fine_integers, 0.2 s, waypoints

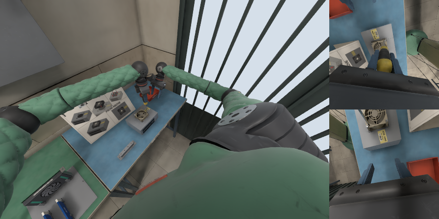R 684 -402 163, -12 41 -91, 96 28 0, 60. L 613 -272 254, 0 1 -100, -98 19 0, 29. Base. Head -38 50. Camera 125 -55 770, 50 -39 -77, -62 -79 0
68371,-40170,16307,-16580,-22179,-3720,5972,61287,-27224,25366,-19976,24166,68,2883,0,0,0,-6641,8716

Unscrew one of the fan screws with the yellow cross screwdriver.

68358,-40171,16324,-16580,-22179,-3723,5972,61294,-27215,25204,-20911,23366,93,0,2,2,6,-6637,8716
